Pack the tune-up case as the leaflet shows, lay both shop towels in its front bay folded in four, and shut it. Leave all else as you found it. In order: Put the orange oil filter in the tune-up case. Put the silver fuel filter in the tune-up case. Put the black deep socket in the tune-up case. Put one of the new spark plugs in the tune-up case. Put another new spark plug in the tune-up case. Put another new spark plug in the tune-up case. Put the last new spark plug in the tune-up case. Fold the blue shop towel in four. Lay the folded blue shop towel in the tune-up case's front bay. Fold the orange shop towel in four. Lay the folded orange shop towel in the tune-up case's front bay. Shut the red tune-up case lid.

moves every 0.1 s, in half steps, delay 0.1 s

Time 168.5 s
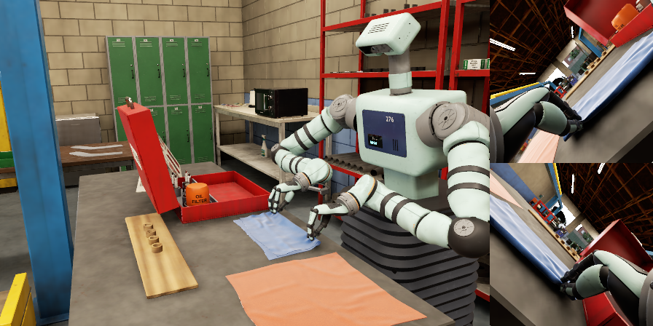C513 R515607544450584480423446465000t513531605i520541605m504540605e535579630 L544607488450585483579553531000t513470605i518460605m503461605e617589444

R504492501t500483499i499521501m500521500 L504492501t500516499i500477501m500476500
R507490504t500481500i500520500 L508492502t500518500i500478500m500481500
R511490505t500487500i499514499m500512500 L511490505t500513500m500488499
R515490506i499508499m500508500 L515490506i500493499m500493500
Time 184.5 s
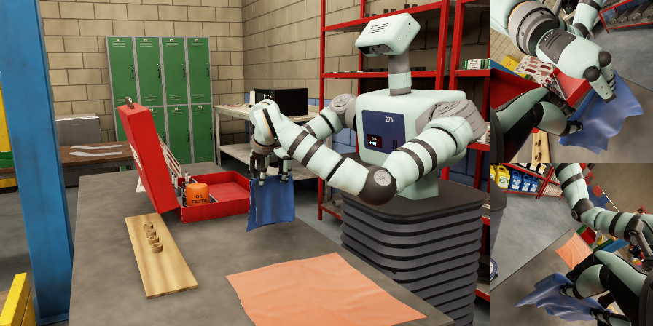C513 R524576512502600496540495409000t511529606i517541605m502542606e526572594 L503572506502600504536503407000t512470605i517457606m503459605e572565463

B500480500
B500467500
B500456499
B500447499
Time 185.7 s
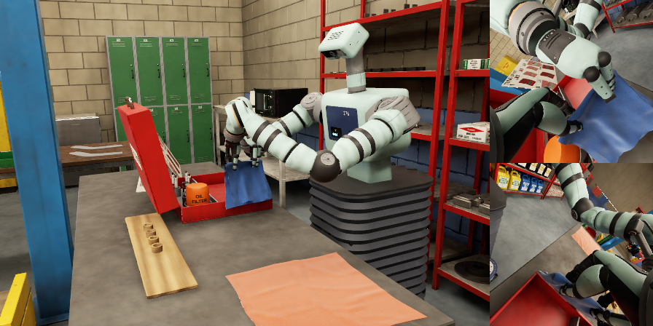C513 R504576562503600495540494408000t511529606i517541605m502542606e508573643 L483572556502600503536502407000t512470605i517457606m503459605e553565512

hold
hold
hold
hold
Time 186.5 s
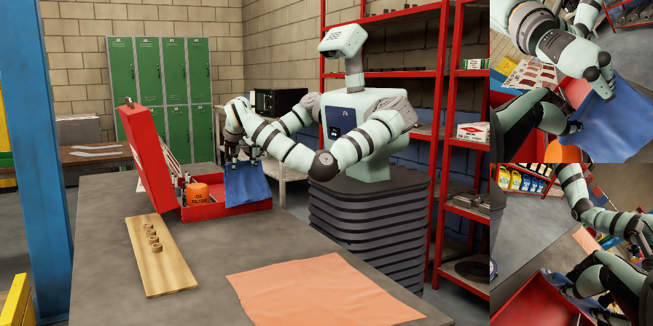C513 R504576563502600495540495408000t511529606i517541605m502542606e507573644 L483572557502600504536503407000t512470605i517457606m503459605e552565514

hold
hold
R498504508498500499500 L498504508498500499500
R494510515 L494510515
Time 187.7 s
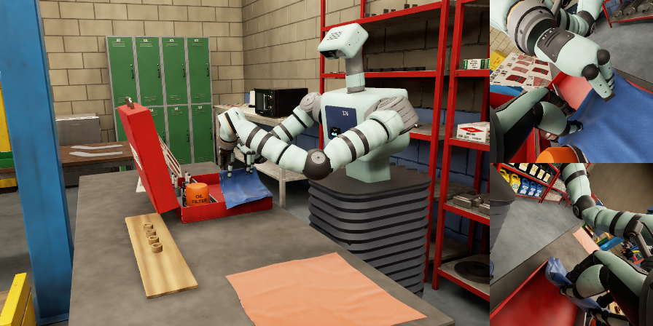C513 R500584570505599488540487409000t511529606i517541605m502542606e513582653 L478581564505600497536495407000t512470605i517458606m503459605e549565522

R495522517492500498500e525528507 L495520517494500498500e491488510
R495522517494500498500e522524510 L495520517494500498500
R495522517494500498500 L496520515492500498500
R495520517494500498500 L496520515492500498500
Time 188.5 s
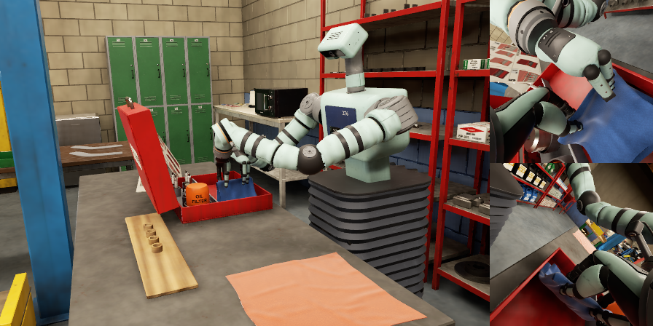C513 R497595577509597477540476412000t511529606i517541605m502542606e522592658 L475592572509599486536483408000t512470605i517458606m503459605e546563530

R498518516494500498500 L498516514494500500500
R498516516496500499500 L498516514494500498500
R498514516496500499500 L498516516496500499500
R498514514496500499500 L498514516496500499500
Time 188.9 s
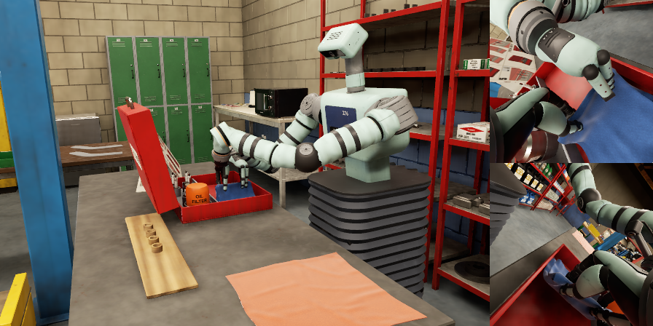C513 R495599581511596473539471412000t511529606i517541605m502543606e526596661 L474596575511598481535479409000t512470605i517458606m503459605e545562535

R498514514496500499500e513510499 L499512512496500499500
R499512512 L499512510496500499500
R499512510498500499500 L499510510
R499510510498500499500 L499510512498500501500
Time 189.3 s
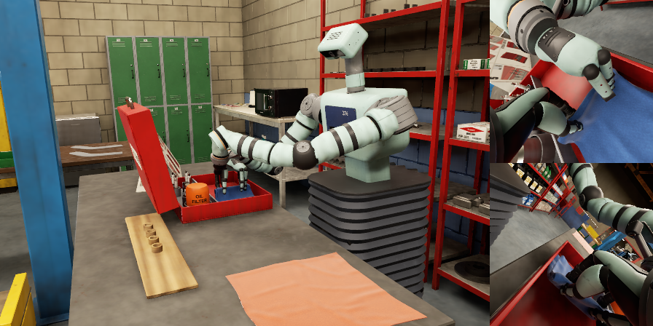C513 R494602584512595470538468413000t511529606i517541605m502543606e529598662 L473600578512597478535475410000t512470605i517458606m503459605e544561540

R499510512498500499500 L499510512498500499500
R499510512498500499500 L499508512498500499500
R499508512 L499508512
R499506512 L497506510
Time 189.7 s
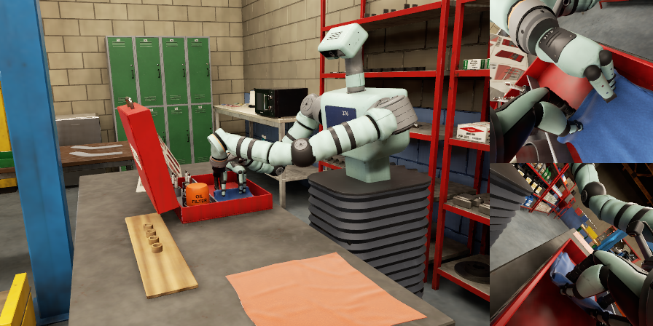C513 R494605586513594468538466414000t511529606i517541605m502543606e531599664 L472603581513596477535474410000t512470605i517458606m503459605e543560544

R499504510 L500504508e494484513
R500504508 L500502506e493484509
R501500504 L501498502e496490507
R502498501 L502496501e496496505
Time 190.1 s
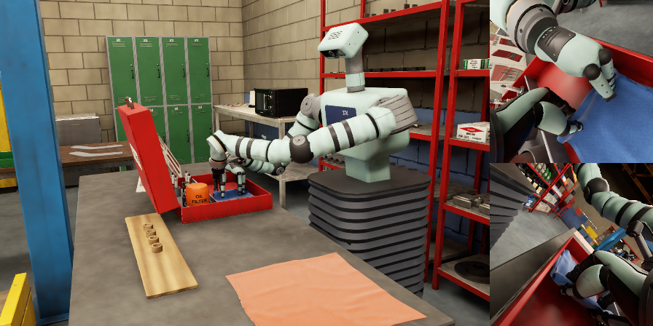C513 R493607589513594468538466414000t511529606i517541605m502543606e531599665 L471605584513596476535474410000t512470605i517458606m503459605e542558547

hold
hold
R502496501i500491496m501495497 Lm501503499
R501494502t502509497i500499499m501502499 L504494501t501493498i500502499m501497500
R503494503t501495499i500513501m500514500 L501494502t501506499i501489501m500489500e495486505
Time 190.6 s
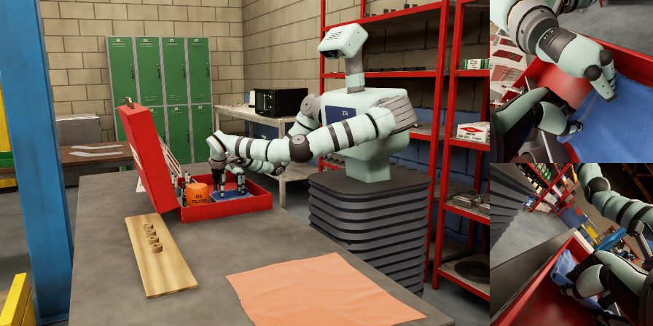C513 R492607589512594469538466414000t511529606i518541605m502543606e531599665 L470605584512596477535474410000t512470605i517458606m503459605e542558547

R503492505t501486499i500521501m501517500 L501492504t500515499i500481500m500481500e494480507
R498492508t501483499i500522499m501519499 L500490506t500518500i500481500e494482513
R497490512i500514499m501512499 L501490511t500513500i500486499m500487500e495482517
R496488513t500494500 L498488514t500505500m500493500e494480521
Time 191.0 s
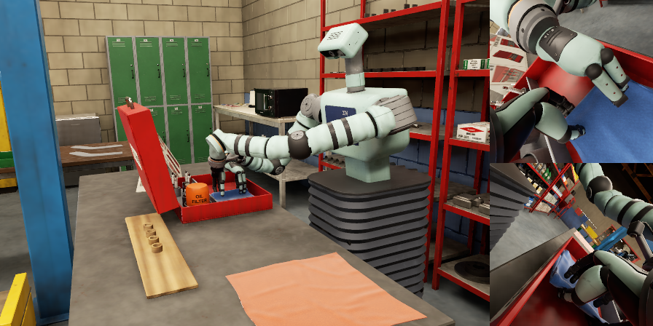C513 R492606591513594469538466414027t513519605i518558606m503559606e531598667 L470604585512596476535474410026t513481605i518442606m503443605e541555548

R496486515t500498500m500502500 L498484514e495478526
R499482512502500501500 L499482512504500501500e496484513
R500478508508500502500 L499478510507500504500e497490497
R500474506510500503500 L501474504509500505500e496492484
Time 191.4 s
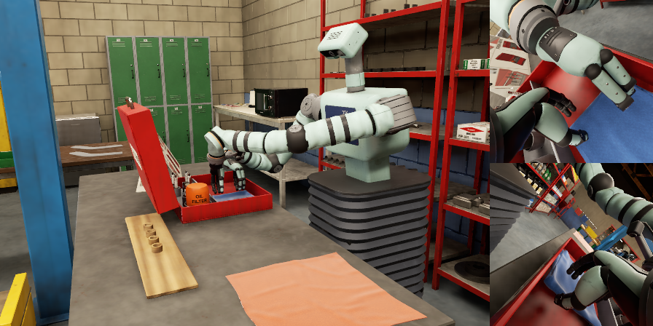C513 R491604594512594469538467414039t513513604i518565605m503565605e529597669 L468601589512597478535475410038t513486605i518435605m503436605e540551551

R499466504511500505500 L503466505511500505500
R502464501511500505500 L504462501511500505500
R505460497513500506500 L505458497513500504500
R508454494515500506500e465468499 L507454491515500504500
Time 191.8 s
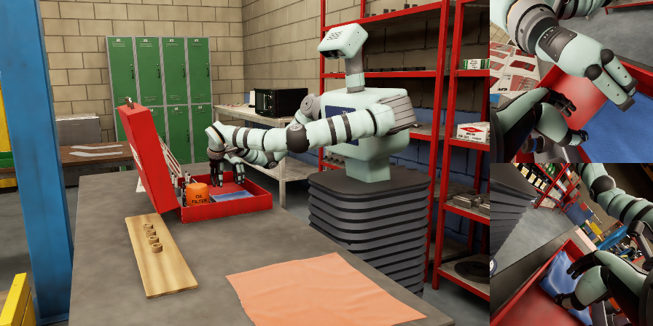C513 R490598595509597477539475411039t513514604i518565605m503565605e524592672 L468595590509598485536483408038t513486605i518435605m503436605e540550545

R511452491515500506500e464464494 L506452485517500507500
R510452488513504504500e464462496 L508452479515498506500
R505454489512508503500e468464497 L509454474511492505500
R502462492508516502500 L516460465510484503500
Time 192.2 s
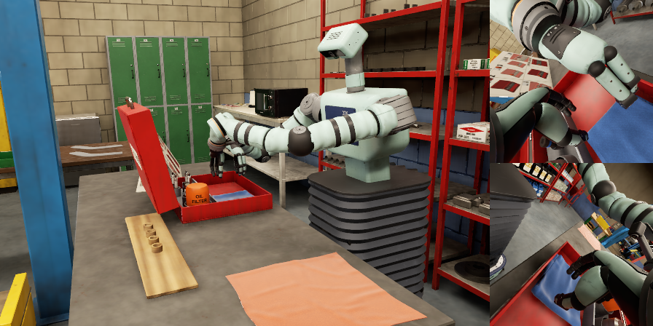C513 R491589594505599488539487409039t513514604i518565605m503565605e516584672 L468585587504600496537495407038t513486605i518435605m503436605e541550536

R499470496506526502500 L520464458508476502500
R497476495504530501500 L520470458504470501500e519510445
R495480495502530501500 L520478458502470501500
R495484495502530501500 L518482457502470501500
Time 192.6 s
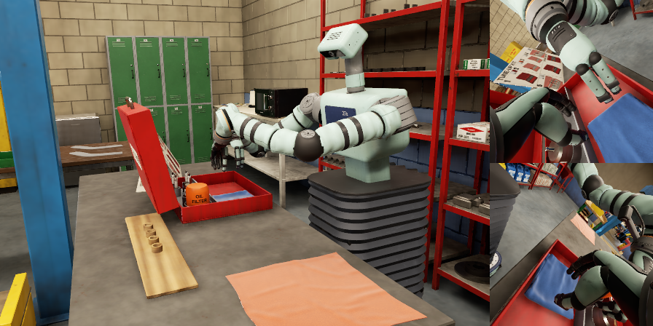C513 R490583593502600493522493403039t513514604i518565605m503565605e512579673 L472578578502600502553501415038t513486605i518435605m503436605e544552522

R495486495504530501500 L518486457502470501500
R495486495502530501500e497496495 L518486459502470501500
R495486495500530500500e498498493 L518486459502470501500
R496486493500530500500e495494495 L520488460500470500500
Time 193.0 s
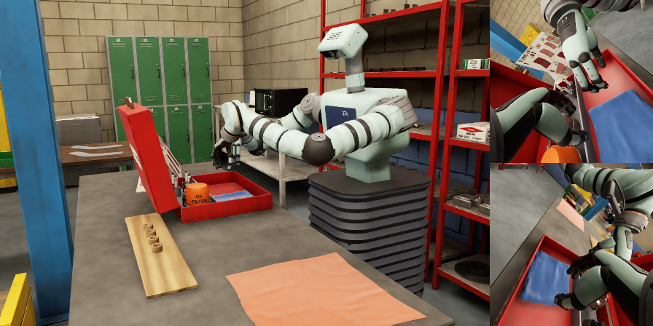C513 R487580593500600494499494400039t513514604i518565605m503565605e511577674 L477575568500600504571503430038t513486605i518435605m503436605e549552511

R494488492502530501500e493492496 L520490460500470500500
R493490494502530501500e495494495 L520492460500470500500
R494490492499528502500e495494495 L519492462500470500500
R493490490499528502500e494492492 L519492462500470500500
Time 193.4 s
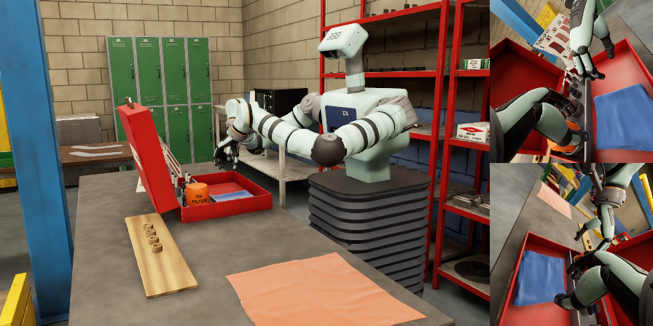C513 R484578592499600496475495403039t513514604i518565605m503565605e510576673 L482573559498600504586503449038t513486605i518435605m503436605e554551503

R493492490500530500500e493492490 L517492461501470498500
R491492489500530500500e491490489 L517492461501470498500
R491490489500530500500e489490487 L517494463500470500500
R491490489500530500500 L517494463498470499500
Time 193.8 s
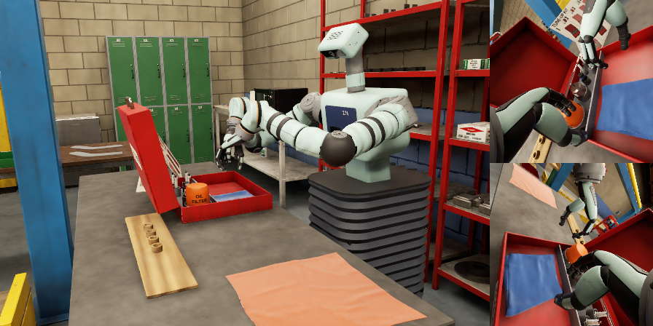C513 R481577591498600496454495411039t513514604i518565605m503565605e508573672 L487572550498600504595503470038t513486605i518435605m503436605e559549496

R489492487499530502500 L519494462498470499500
R489492487499530502500 L518492464500470500500
R489492487500530500500 L516494465500470500500
R487492486500530500500 L516494465500470500500
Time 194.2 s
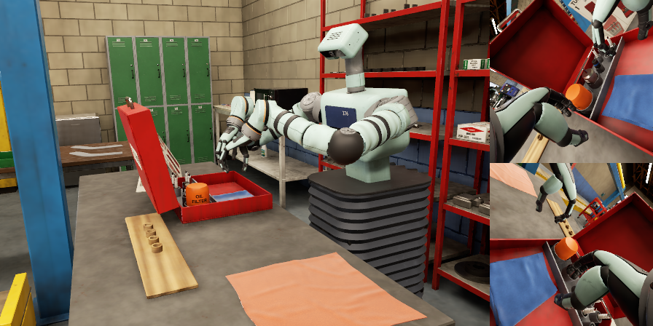C513 R478576589497600496434495425039t513514604i518565605m503565605e506570669 L491571542497600503600503494038t513486605i518435605m503436605e563546492

R488494484500530500500 L516494465501470498500
R486494484499530502500e492490471 L516496465499470498500
R486494484499530502500e494490469 L516496465498470499500
R489496487500526500500e493488473 L514496471500474500500
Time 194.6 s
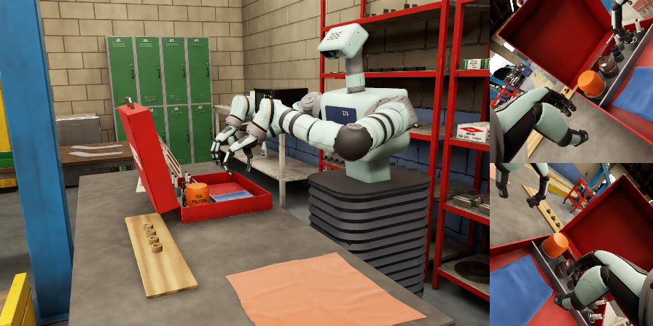C513 R474575586496600497418495442039t513514604i518565605m503565605e503566663 L496571534497600503598503517038t513486605i518435605m503436605e566543488

R491496487500522500500 L513496475500478500500
R494496492499516502500 L509498482498484499500
R497496495499510502500 L507498490498490499500
R499496498500506500500 L505498495500494500500
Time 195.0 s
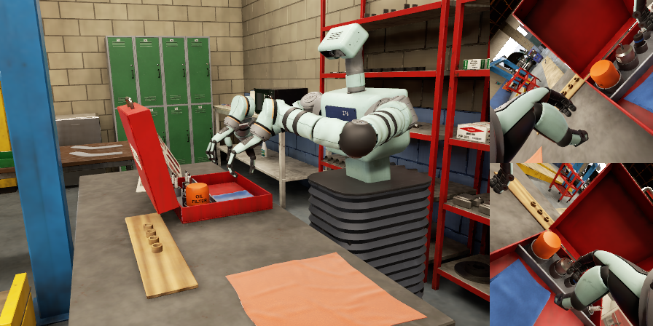C513 R471575584496600498410495457039t513514604i518565605m503565605e502564659 L499571528496600502594503534038t513486605i518435605m503436605e568541486

hold
hold
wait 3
R503498503 L501496502
hold
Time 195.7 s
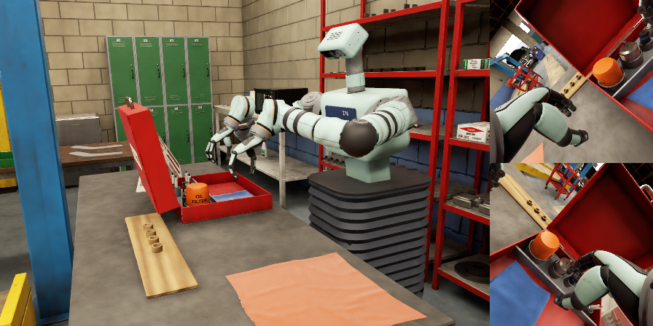C513 R471575584496600498409495460039t513514604i518565605m503565605e501563658 L499571528496600502593503536038t513486605i518435605m503436605e568541486

L503496503
hold
hold
hold
B500504500
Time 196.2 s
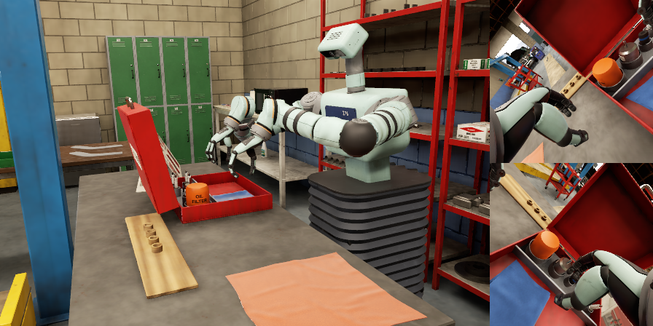C513 R471575584496600498409495460039t513514604i518565605m503565605e502563658 L500571528496600502593503536038t513486605i518435605m503436605e568540486

B500511500
B500519500
B500526500
R507494491 B500533500
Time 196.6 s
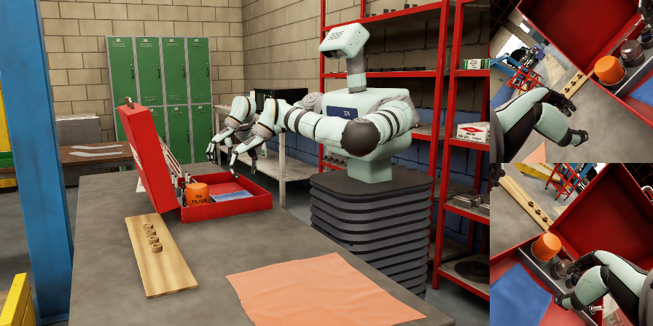C513 R472575581496600498409495460039t513514604i518565605m503565605e503563654 L501571525496600501593503536038t513486605i518435605m503436605e570540482

B500540500
B499547500
B499552501
B500557501
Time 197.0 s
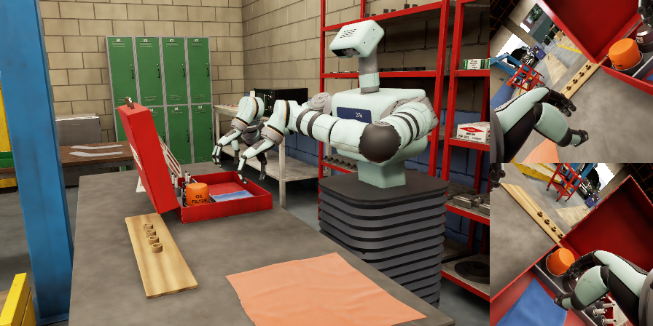C513 R479575564496600498409495460039t513514604i518565605m503565605e510563637 L507571508496600502593503536038t513486605i518435605m503436605e576540465

B500562500
B499565500
B499567501
B500569501
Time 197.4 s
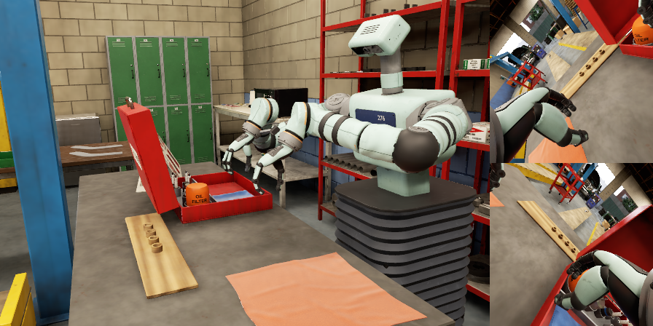C513 R489575538496600498409495459039t513514604i518565605m503565605e520563612 L518571482496600502593503536038t513486605i518435605m503436605e586540440

B500569500
B500568500
B500568500
B499566501
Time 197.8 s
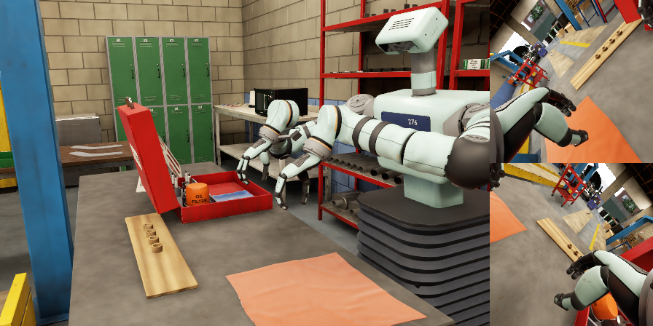C513 R501575509496600498409495459039t513514604i518565605m503565605e531563583 L529571453496600502593503537038t513486605i518435605m503436605e598540411

B499564501
B500559500
B500555500
B499550500
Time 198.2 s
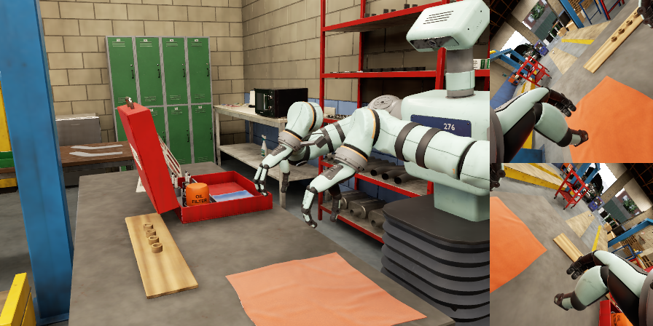C513 R512574482495600498409495459039t513514604i518565605m503565605e541563557 L540571426496600502593503537038t513486605i518435605m503436605e608540385

B500544500
B500537501
B500530500
B500523500
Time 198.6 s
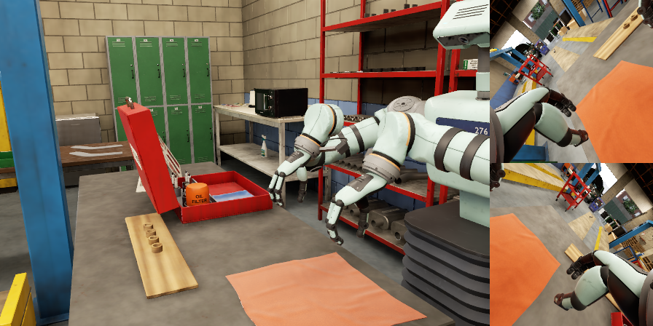C513 R519574463496600498409495459039t513514604i518565605m503565605e549563538 L548571408496600502593503537038t513486605i518435605m503436605e616540366

B500516500
B500508500
L501496504
hold
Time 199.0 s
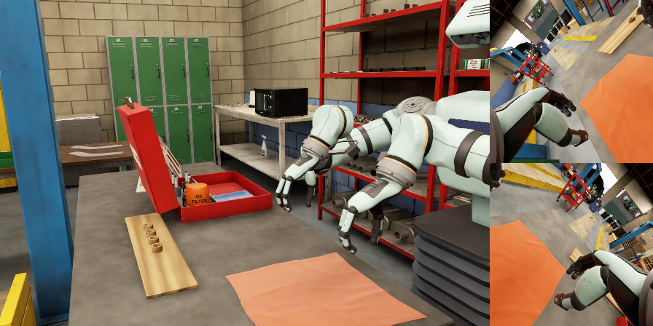C513 R522574456496600498409495459039t513514604i518565605m503565605e551563531 L550571401496600502593503537038t513486605i518435605m503436605e618540360

hold
hold
hold
R500506500t500497500i500504500m500503500 L500506500t500503500i500497500m500497500
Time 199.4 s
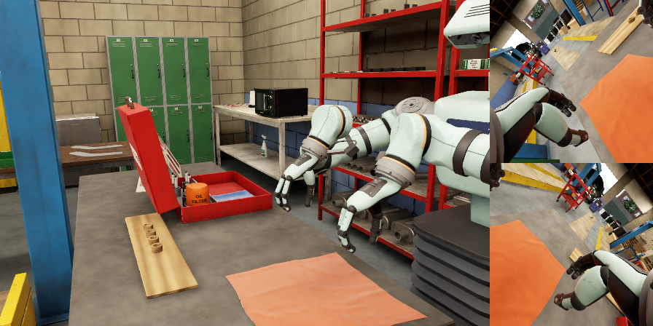C513 R521575457496600498409495459039t513514604i518565605m503565605e551563531 L550571401496600502593503537038t513486605i518435605m503436605e619540359

R497516503t500493500i500507500m500507500 L495516503t500508500i500493500m500492500
R492528506 L491528504
R490540507 L489538503t500505500
R490548506 L489548501
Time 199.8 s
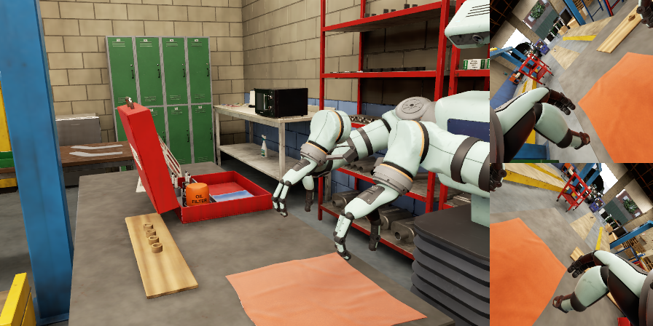C513 R520579457496600498409495459049t513509604i518570605m503570605e553566532 L549575401496600502593503537049t512491605i518430605m503430605e618543360

R491554504499502502500 L491556502
R493556504 L493558502499502502500
R495556505 L496556501
R499550504 L498550499
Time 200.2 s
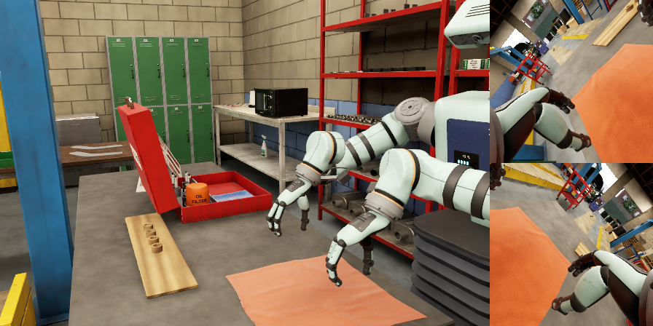C513 R517591458495600498409495460052t513507604i518571605m503572605e556573535 L546588402496600502593503536052t512493605i518429605m503428605e618551362

R501542502 L499544502
R502536501 L500538500
R502532501 L502534501
R502530501 L502528501
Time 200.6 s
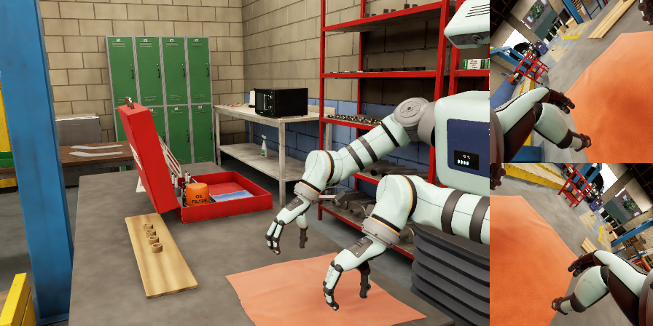C513 R517602459495600498409495460052t513507604i518571605m503572605e559578537 L545599401496600502593503536052t512493605i518429605m503428605e619557363

R502524501 L502526501
R502516501 L502518501
R502510501 L502510501
R502508501 L502506501
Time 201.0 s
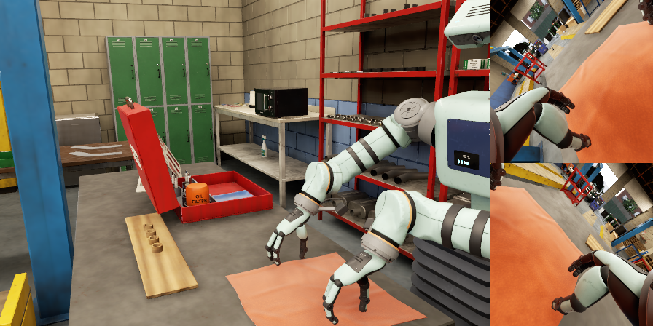C513 R517608459495600498409495460052t513507604i518571605m503572605e561580537 L545605401496600502593503536052t512493605i518429605m503428605e620561364

R502508501 L502506501
R502508501 L502508501
R502506501 L502508501
R501506502 L501506502
